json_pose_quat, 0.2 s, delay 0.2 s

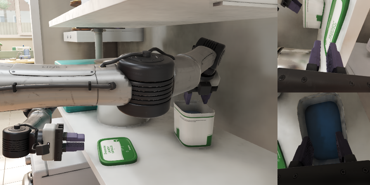R 728 -173 149, 24 47 -85, 89 -45 0, 47. L 377 -59 39, 93 -35 -10, -10 4 -99, 16. Base. Camera 129 -756 340, 53 82 -21, 84 -55 0
{"right": {"position": [0.728, -0.173, 0.149], "rotation": [0.144, -0.819, -0.503, -0.234], "gripper": 0.047}, "left": {"position": [0.377, -0.059, 0.039], "rotation": [0.382, -0.424, 0.610, -0.550], "gripper": 0.016}, "base": [0.000, 0.000, 0.000]}

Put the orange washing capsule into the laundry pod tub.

{"right": {"position": [0.690, -0.248, 0.153], "rotation": [0.145, -0.819, -0.504, -0.233]}, "left": {"position": [0.376, -0.060, 0.039]}}
